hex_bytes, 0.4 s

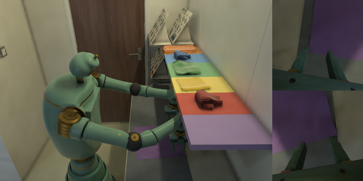R 215 865 842, -1 100 0, 100 1 -2, 50. L 223 865 1102, 0 100 0, -100 0 2, 40. Base. Camera 1767, -2 49 87, 100 3 0

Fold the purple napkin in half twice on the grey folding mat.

7FC8018018008008008B8804800800800800800A388A65E28FF
